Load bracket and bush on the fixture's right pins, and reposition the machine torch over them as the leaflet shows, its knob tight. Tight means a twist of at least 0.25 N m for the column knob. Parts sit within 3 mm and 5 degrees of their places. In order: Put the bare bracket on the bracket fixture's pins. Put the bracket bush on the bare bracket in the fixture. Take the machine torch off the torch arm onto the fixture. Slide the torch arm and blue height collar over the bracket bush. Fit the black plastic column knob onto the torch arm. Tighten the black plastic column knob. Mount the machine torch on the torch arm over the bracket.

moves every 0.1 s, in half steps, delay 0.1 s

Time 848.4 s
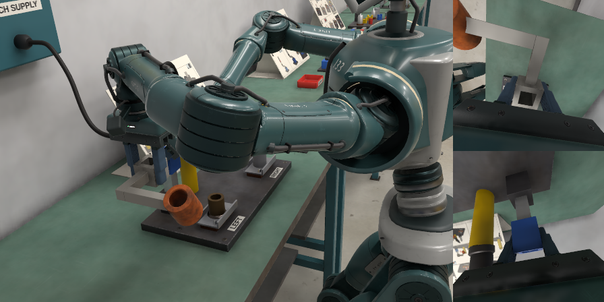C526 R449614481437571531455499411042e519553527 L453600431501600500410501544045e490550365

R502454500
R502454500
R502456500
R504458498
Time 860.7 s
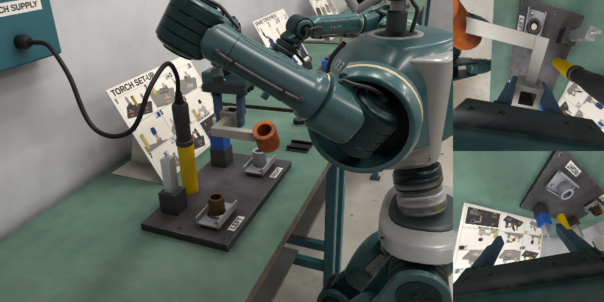C526 R510602558440579484525500403108e614565593 L493600498501600500410501544045e481530425

L509498578e513506576
L500498581e515512576
L496498582e517516575
L489498577
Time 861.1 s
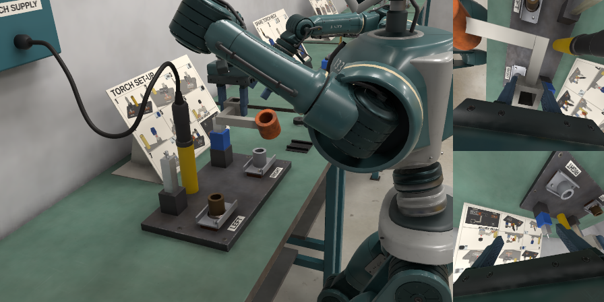C526 R510602558440579484525500403108e614565593 L494600514501600499410502544045e483532438

L481496574
L470496565
L461498554
L457504539
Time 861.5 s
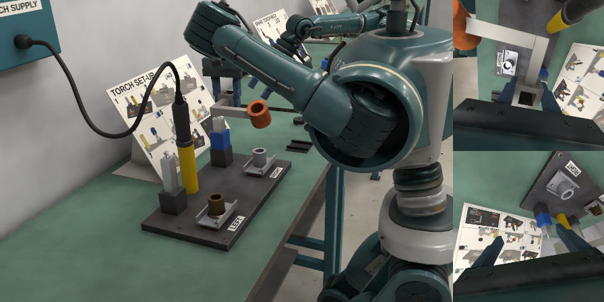C526 R510602558440579484525500403108e614565593 L489600529502600499410502544045e487538453

L460510527e511520526
L472514515
L485514508
L494512503
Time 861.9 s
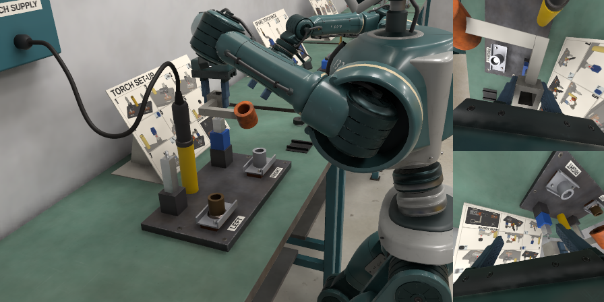C526 R510602558440579484525500403108e614565593 L482602535501600500410501544045e489543459

L496506500
hold
L500498498
hold
hold
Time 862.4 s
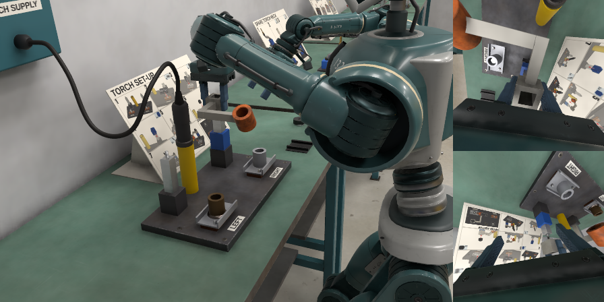C526 R510602558440579484525500403108e614565593 L482604535501600500410501544045e489544460

hold
hold
L502498498
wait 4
L500500500
L500506500
L502510498498500500500
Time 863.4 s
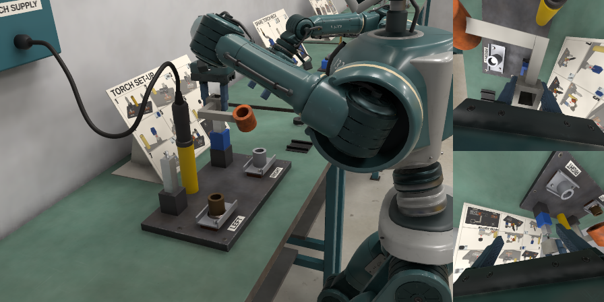C526 R510602558440579484525500403108e614565593 L482604535501600500410501544045e489544460

L502512498
L500512498
L498514498
L498514498
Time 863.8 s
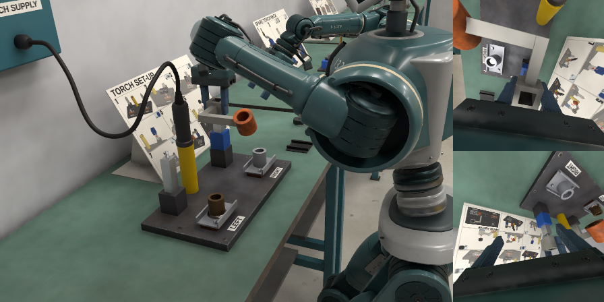C526 R510602558440579484525500403108e614565593 L482607535501600500410501544045e488546460

L500514500
L502514500
L502512500
L502510498
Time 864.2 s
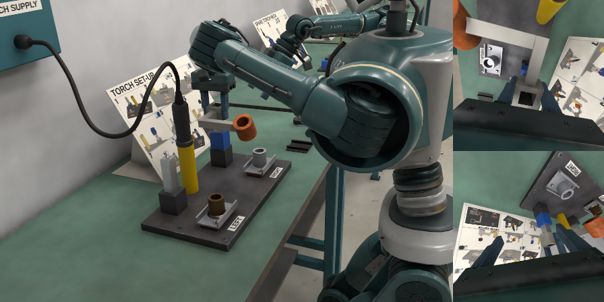C526 R510602558440579484525500403108e614565593 L482611535501600500410501544045e487548460

L500506498
L500502500
hold
hold
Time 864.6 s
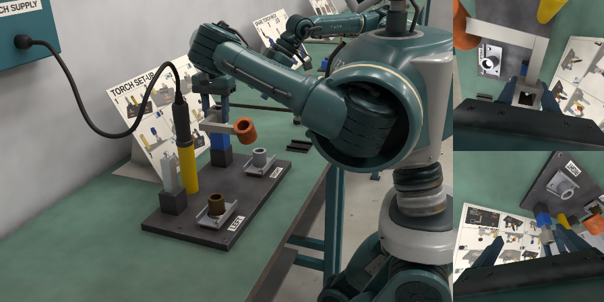C526 R510602558440579484525500403108e614565593 L482613535501600500410501544045e487548460

hold
L500500498
hold
L500504498
L500508498
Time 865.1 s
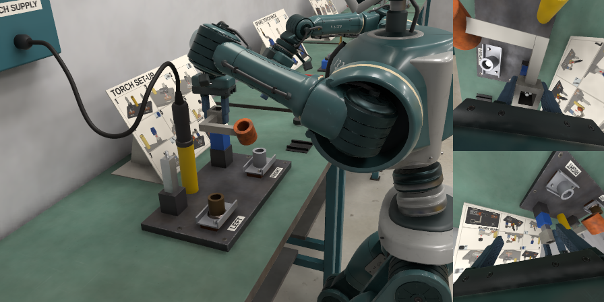C526 R510602558440579484525500403108e614565593 L482613535501600500410501544045e487548460

L500514500
L500516500e503502504
L500514498
L500512498
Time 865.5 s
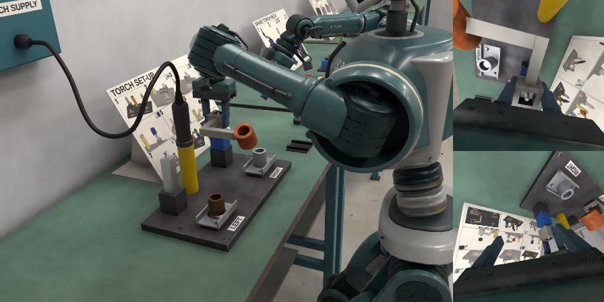C526 R510602558440579484525500403108e614565593 L482617535501600500410501544045e487550461

L500512498
L500510498
L500508498
L500506498
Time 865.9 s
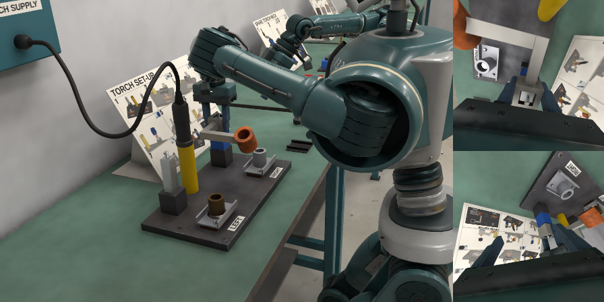C526 R510602558440579484525500403108e614565593 L482619535501600500410501544045e487550461

L500502498
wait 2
L500502498500498500519
hold
L500502498500500500500
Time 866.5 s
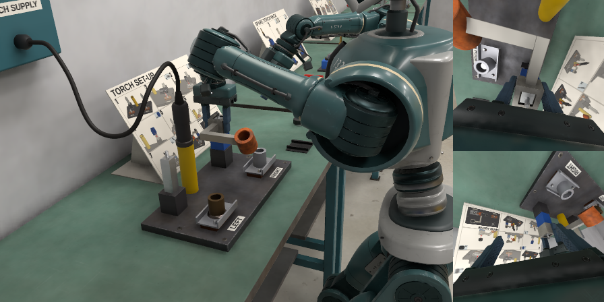C526 R510602558440579484525500403108e614565593 L482620535501600500410501544053e487551461

hold
L500500500
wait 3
L500492500
L500482502
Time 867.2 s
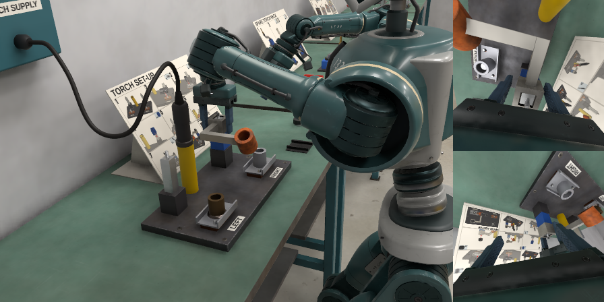C526 R510602558440579484525500403108e614565593 L482620535501600499410501544064e487551461

L500468502
L500456500
L500444498
L502436498e511468495
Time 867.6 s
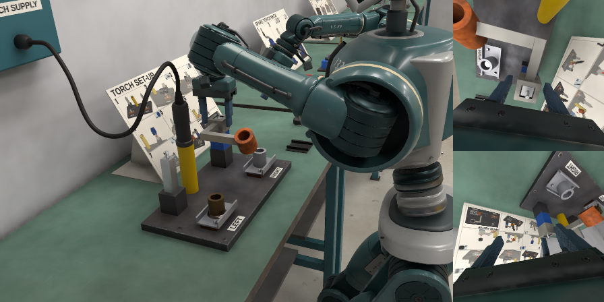C526 R510602558440579484525500403108e614565593 L482614535501600499410501544064e487548460

L508440487e508462487
L517446474e499460472
L529460457e491460457
L539472442e487460444
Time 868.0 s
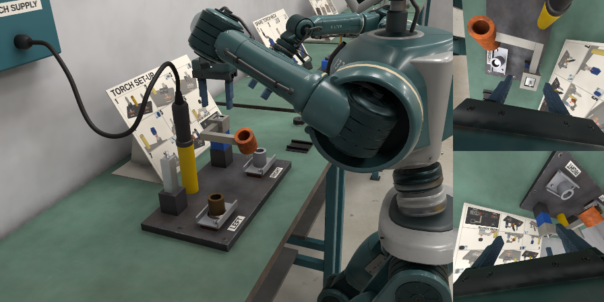C526 R510602558440579484525500403108e614565593 L484599531500600500410501544064e487538454

L547482431e486462436
L547488425e488464432
L538492420e489470428
L522494416e487478426
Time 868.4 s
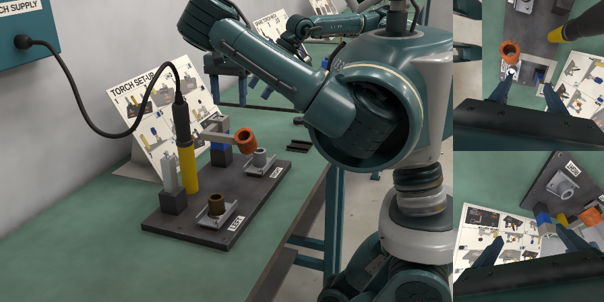C526 R510602558440579484525499403108e614565593 L493596518500600500410500544064e485532443

L506498414e484488419
L491502410e484494413
L479504407e487502410
L475506406e489508406
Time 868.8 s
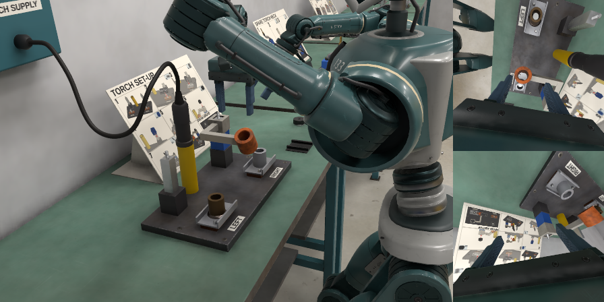C526 R510602558440579484525499403108e614565593 L495595499500600500410500544064e482528425

L473506408e493512407
L471506406e500516403
L473506406e506520402
L475506408502498498503e512526401
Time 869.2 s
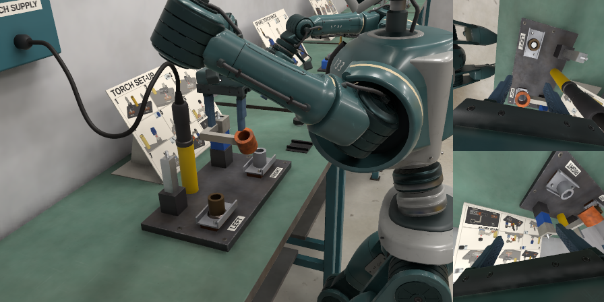C526 R510602558440579484525499403108e614566593 L488597476501600500410501544064e481532398

L476504413506496497500e519534395
L480504415510494497504e525544392
L484508419517490496500e536556389
L487510424521486492505
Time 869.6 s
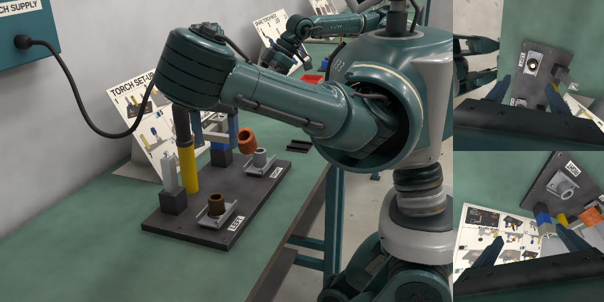C526 R510602558440579484525499403108e614565593 L484597459502600505409500542071e484539380

L489512428525486491500
L490512430527484491505
L490512430527484493500
L488510430527484493504
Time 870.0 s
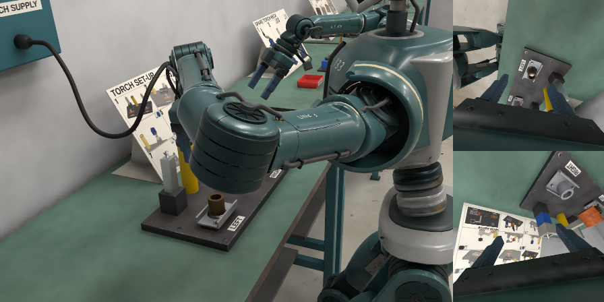C526 R510602558440579484525499403108e614565593 L481600441507596527405498530081e501562352

L488510432527484491500
L490512432527484491504
L491510440525486493500e576578475
L492508449521488494500
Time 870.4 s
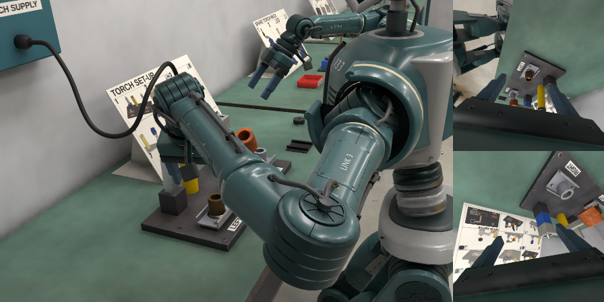C526 R510602558440579484525499403108e614565593 L478602428508589546402499519089e516577343

L492504463515492496500
L495502475508494497500
hold
L500500498
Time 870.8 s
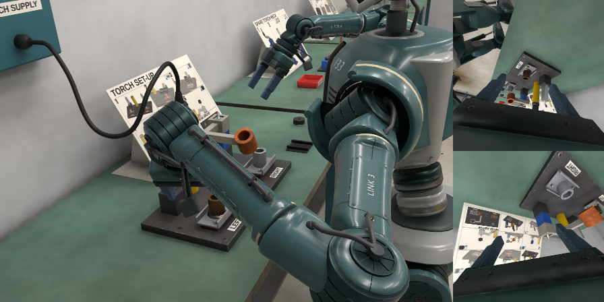C526 R510602558440579484525499403108e614565593 L477603419507582557401500512089e526587341

L500500500
hold
L500500500500500498500
hold
R502502504500500498500 L500500500500500500500
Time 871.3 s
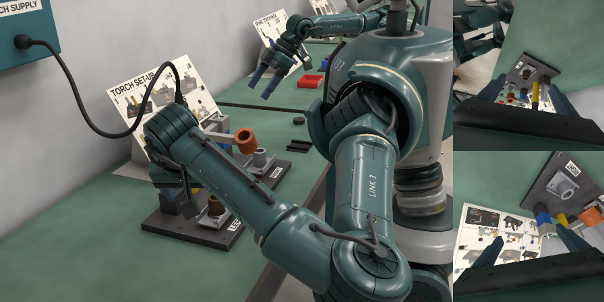C526 R510602558440579484525500403108e614565593 L477603418508582557401501512089e526587341

R507508511500504496500
R513514522499512494500
R522520535495518489500
R528524548496524485493
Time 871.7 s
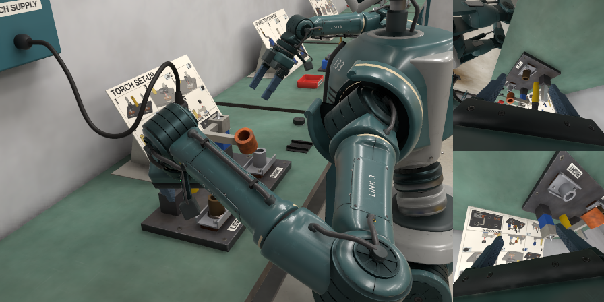C526 R512604561442580486521499402108e615566593 L477603418508582557401501512089e526587341

R533530556496528481500
R537534561494532479492
R537534561494532481500
R539534561494532481496
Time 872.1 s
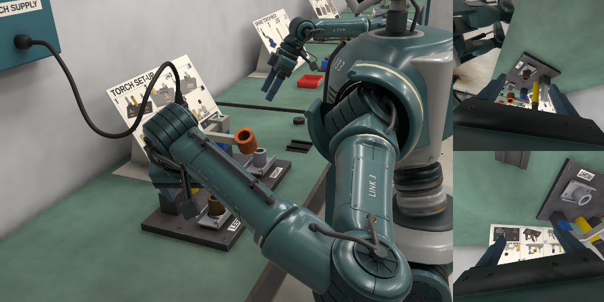C526 R520611574452588495497492400096e621571591 L477603418508582557401501512089e526587341

R539534559494532479500
R537534559494532479495
R539532559494532481500
R539530557494532481496
